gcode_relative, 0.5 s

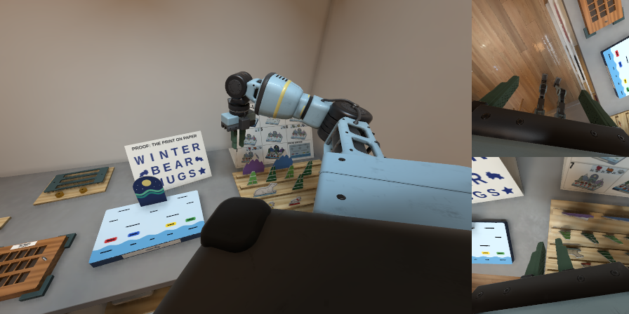R 370 -598 203, 1 1 -100, -52 -85 -1, 20. L 493 125 331, 0 0 -100, 0 -100 0, 110. Base. Head -63 34. Camera 120 -79 535, 37 -74 -56, -89 -45 0

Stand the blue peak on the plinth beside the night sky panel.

T1 G91 G1 X-83.5 Y-96.8 Z-15.5 A-0.5 B-0.2 C40.0 S19.7
